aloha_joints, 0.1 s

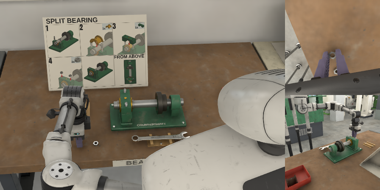R joints -66 93 99 90 -93 -81 -99, 757 205 903, 0 0 -100, 97 -26 0, 16. Torso joints 690. Camera -80 343 1908, 67 -30 -68, -39 -92 3
[-1.155, 1.615, 1.727, 1.574, -1.615, -1.417, -1.719, 0.15, 0.690]

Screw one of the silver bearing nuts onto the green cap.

[-1.144, 1.637, 1.699, 1.575, -1.636, -1.444, -1.756, 0.00, 0.690]
